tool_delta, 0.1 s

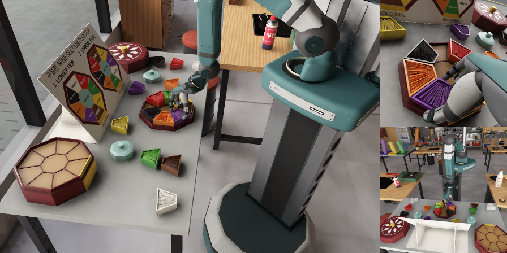R -23 746 919, -13 94 -31, -61 17 77, 48, tips 15 4 124, 15 89 125, 7 44 74. Base. Camera 793, 2 67 75, 100 -3 0

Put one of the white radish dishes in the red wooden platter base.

R525488481501499494502t500498500i500503500m500500500 B500500500
